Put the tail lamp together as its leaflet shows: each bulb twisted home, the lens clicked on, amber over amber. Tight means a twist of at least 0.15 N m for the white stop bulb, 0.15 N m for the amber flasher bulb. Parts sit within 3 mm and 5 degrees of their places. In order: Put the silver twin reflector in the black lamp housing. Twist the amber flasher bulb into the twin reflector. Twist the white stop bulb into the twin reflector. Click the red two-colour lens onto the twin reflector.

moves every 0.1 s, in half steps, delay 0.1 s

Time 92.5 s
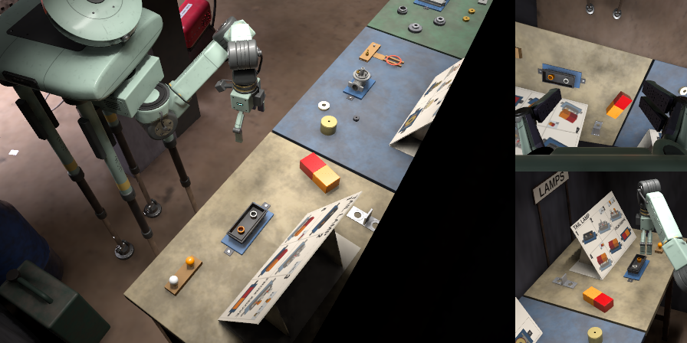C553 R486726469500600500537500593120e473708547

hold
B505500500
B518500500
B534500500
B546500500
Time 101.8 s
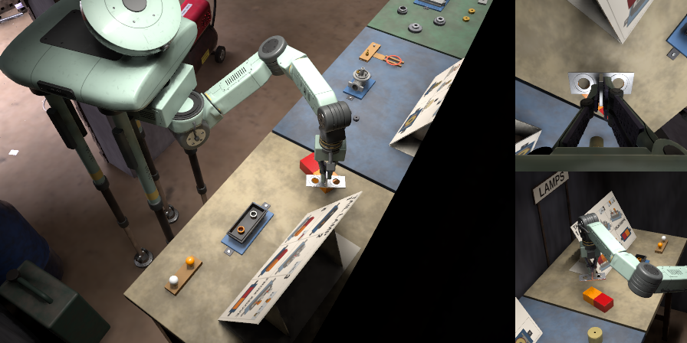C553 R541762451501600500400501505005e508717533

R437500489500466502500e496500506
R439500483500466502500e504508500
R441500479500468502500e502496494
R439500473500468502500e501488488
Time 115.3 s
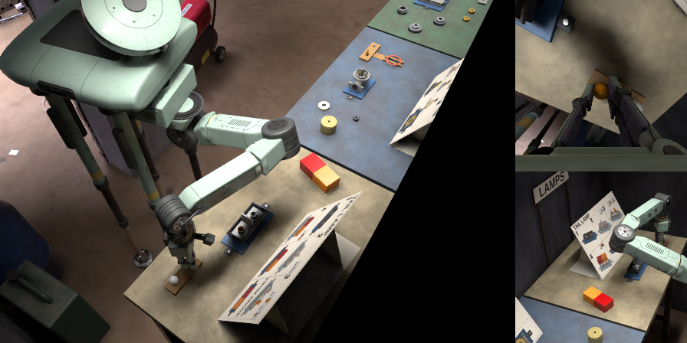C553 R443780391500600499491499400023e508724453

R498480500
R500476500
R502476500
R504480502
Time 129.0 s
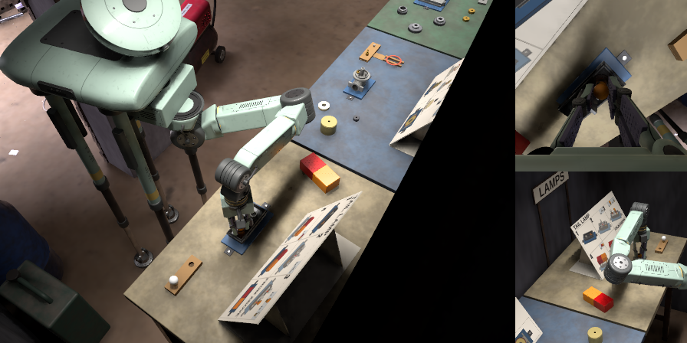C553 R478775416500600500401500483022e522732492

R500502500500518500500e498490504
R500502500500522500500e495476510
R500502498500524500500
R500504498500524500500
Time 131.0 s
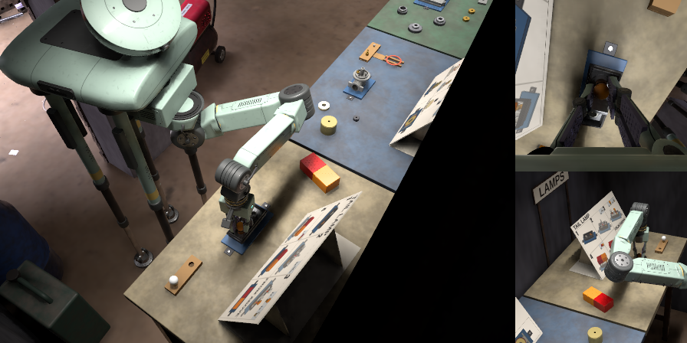C553 R478776416500600500407500535022e522730493

R500502500498524500500
R500502500498524500500
R500502500500524500500
R500502500502524500500
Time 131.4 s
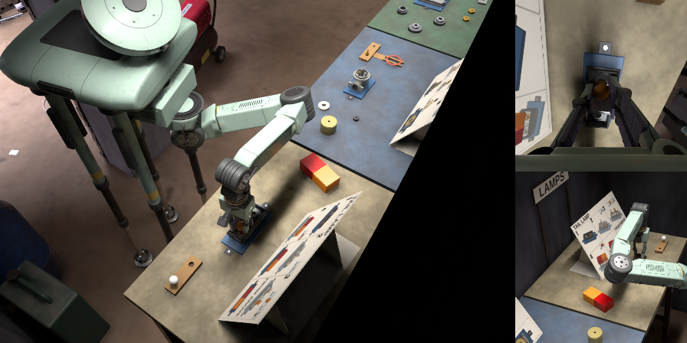C553 R478776416500600499413500550023e522732493

R502502500500516500500
hold
R502502500500502500500
hold
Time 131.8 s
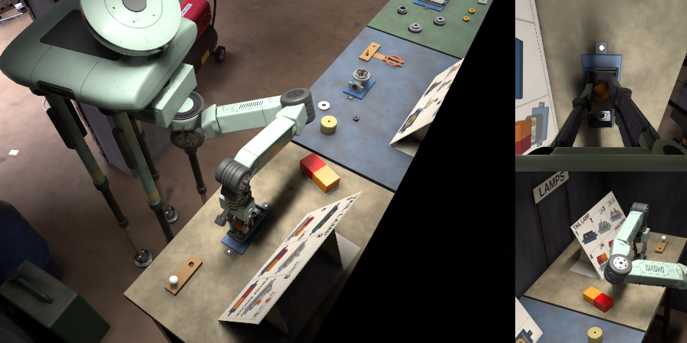C553 R478776416500600500418500558023e523733492

R502502500500502500492
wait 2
R502502500500504500500
R502502500500508500500
R502502500500510498500e498494502
R502502500500510498500e496484506
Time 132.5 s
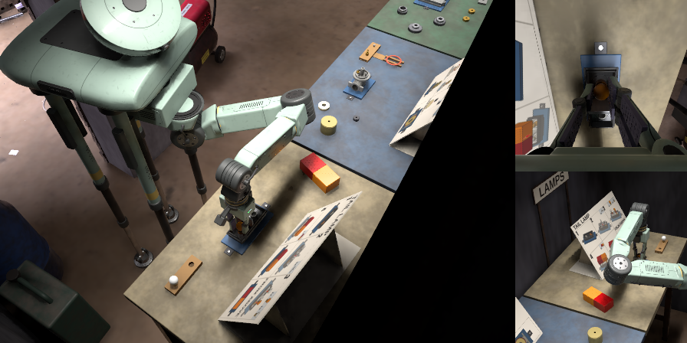C553 R478776416499600500420500560023e523733492

R500502500500510500500e494480506
R500504500500510500500e494482504
hold
R500504498500504500500
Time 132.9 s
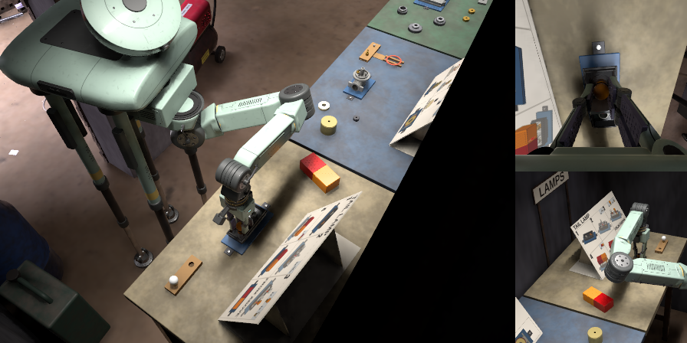C553 R478776416500600500424500565022e522729494

hold
hold
hold
R500504498500502500504
hold
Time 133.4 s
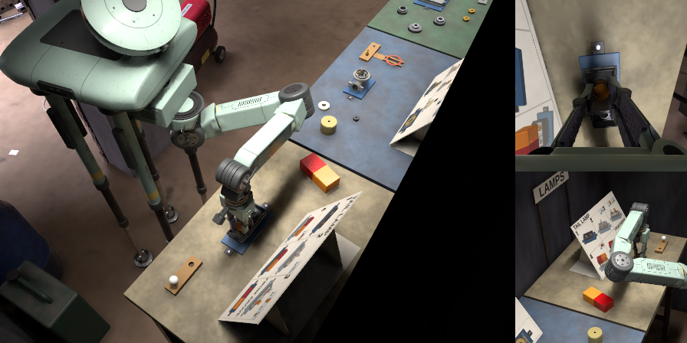C553 R478776416500600500425500566022e522729494

hold
hold
R500502498
R500500500
hold
R500498500
R500496500
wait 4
R500498500500502500490
R500498500500504500500
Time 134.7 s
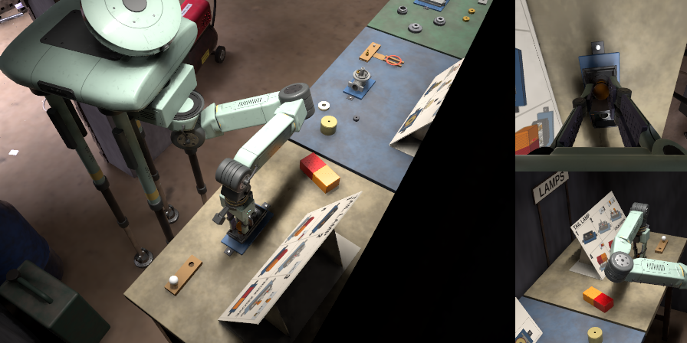C553 R478776416500600500425500566022e522729494

R500498500500508500500
R500500500500510500500
R498500498500512500500
R498498498500512500500
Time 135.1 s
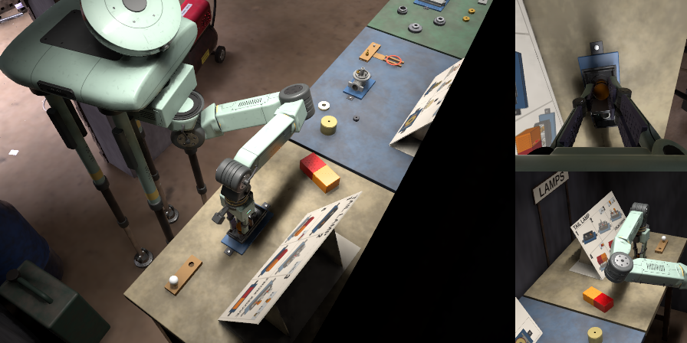C553 R478776416500600500428500569022e522730494

hold
hold
R498500500500504500515
R498500500500504500513
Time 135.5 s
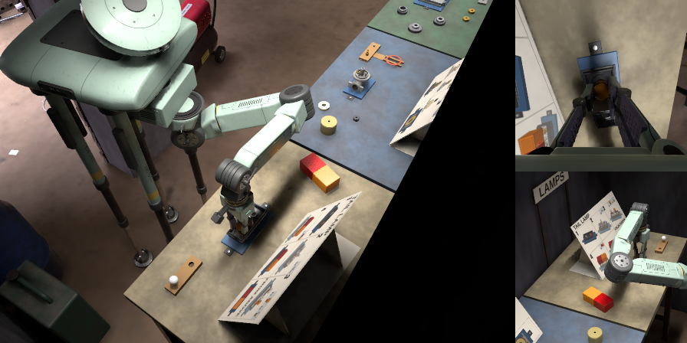C553 R478776416500600500430500572022e522730493

R498500500500502500500
R500500500
hold
hold
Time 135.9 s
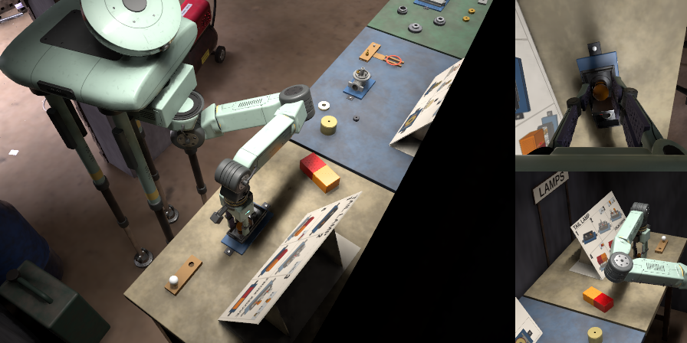C553 R478776416500600500431500572035e522730493

R500496500
R500490500
R500486500
R502482500
R502476500
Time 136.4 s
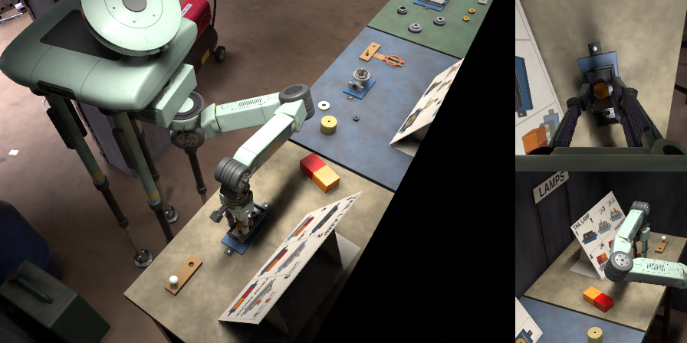C553 R478774416500600500431500572035e522729493

R500472500500500500510
R500470500
R500474500
R500484500
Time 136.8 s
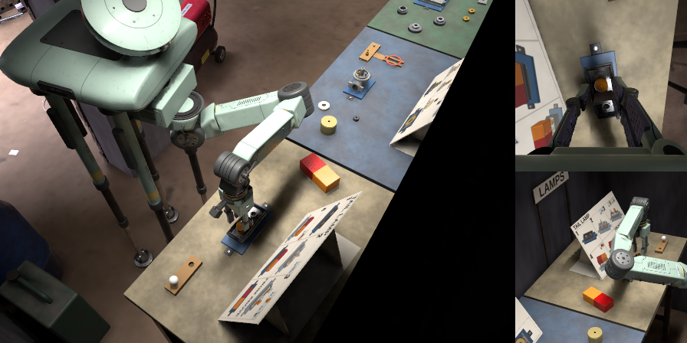C553 R478768416500600500431500572040e521727493

hold
hold
hold
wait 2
R494500494
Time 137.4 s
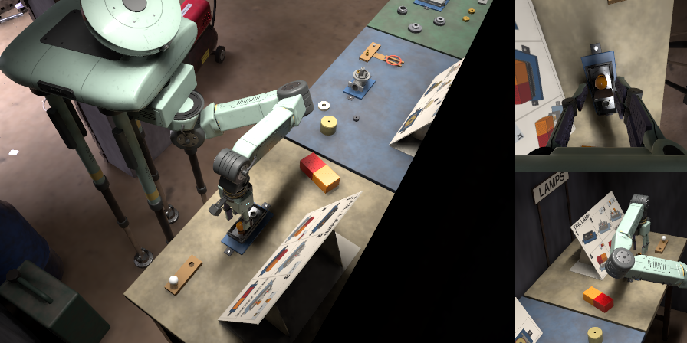C553 R478766416500600500431500572045e520726493

R485500487
R471496477
R458494470
R450494460
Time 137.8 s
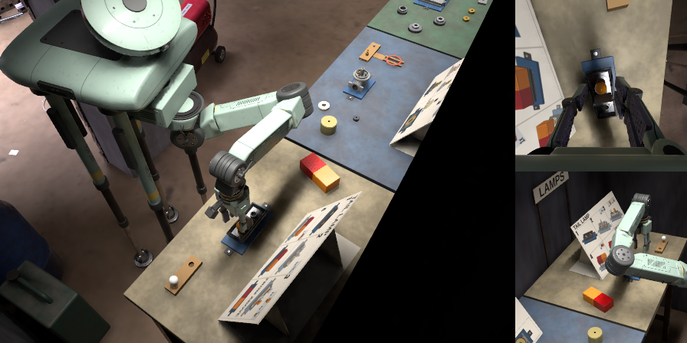C553 R474766413500600500431500572045e520724489

R446496457
R444496455
R444496453
R448500455
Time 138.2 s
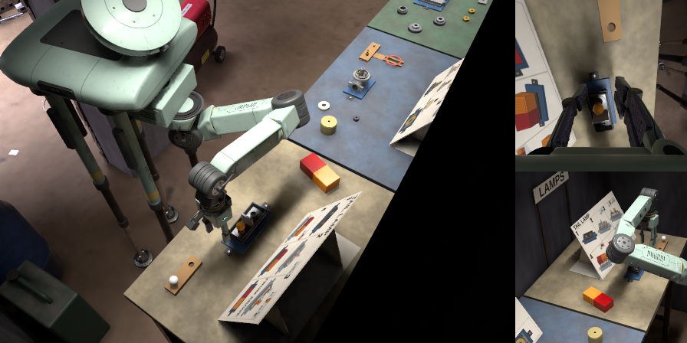C553 R463764404500600500431500572045e515719475

R450502456
R452502456
R452502454e475512435
R450504454e476528429
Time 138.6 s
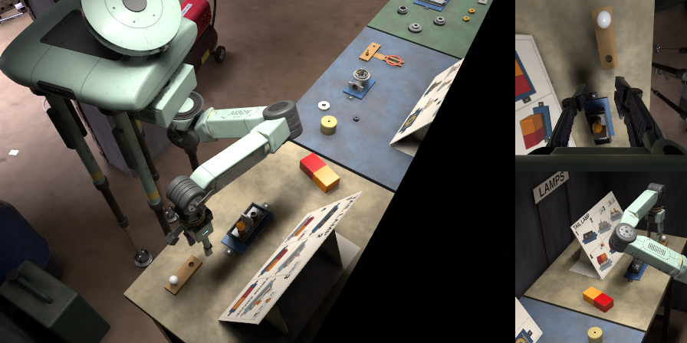C553 R451765394500600501431500572045e509717461

R448506453e471520433
R448508455
R448514457
R456524464
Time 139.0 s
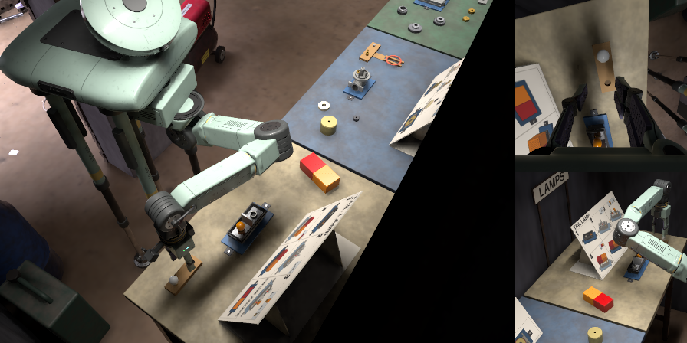C553 R440766383500600501431500572045e502720447

R467534476
R479532487
R490524495
R498522498
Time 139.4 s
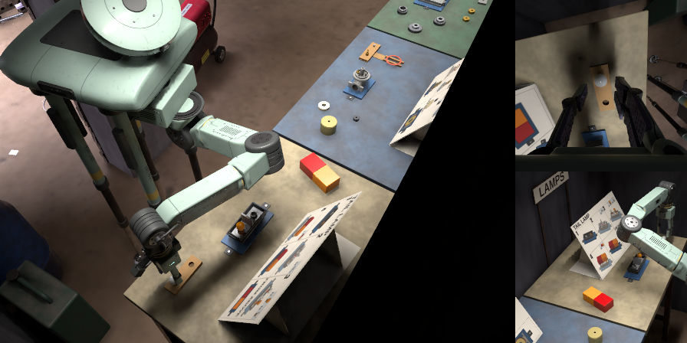C553 R432772378500600500431500572045e497722439

R500522500
R502522500
R502520500
R502518500
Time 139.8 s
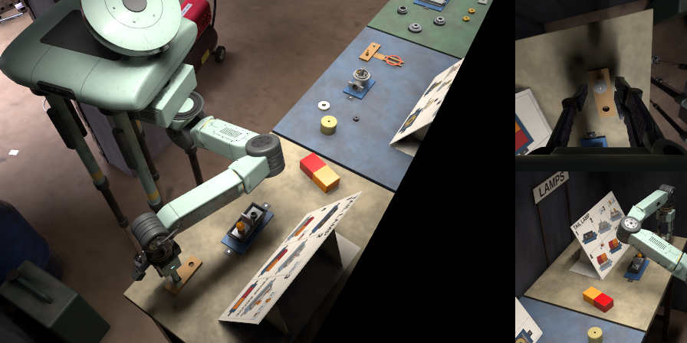C553 R432777377500600500431500572045e498724439

R502514500
R502510500
R500508500
hold
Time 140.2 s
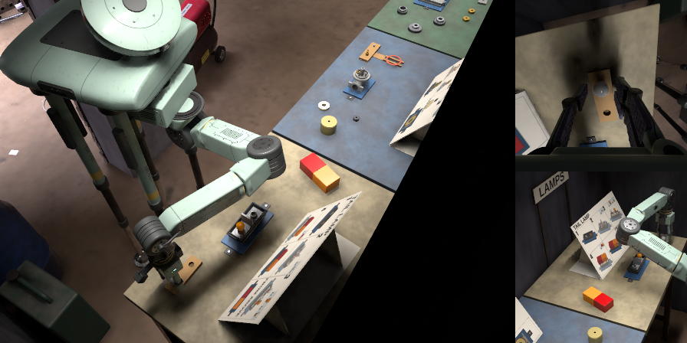C553 R432780377500600500431500572045e498726439

hold
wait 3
R500500500500500500485
R498502498
hold
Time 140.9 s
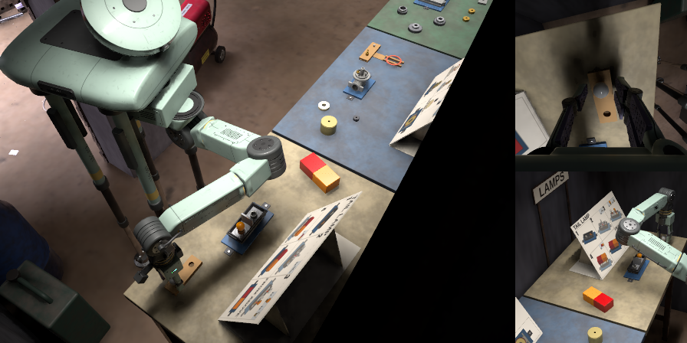C553 R432781377500600500431500572044e498726438

hold
hold
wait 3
R500500498500500500489
hold
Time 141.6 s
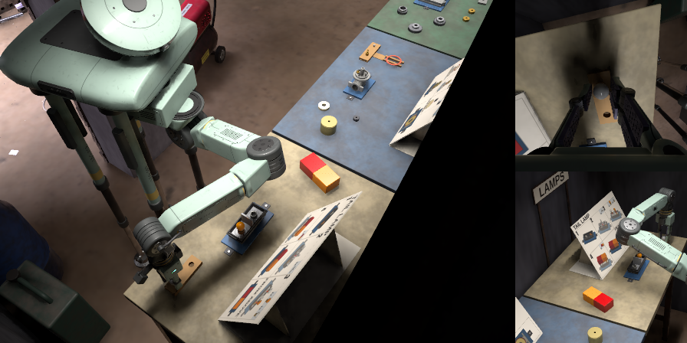C553 R432781377500600500431500572030e498726438

R500500500
hold
hold
hold
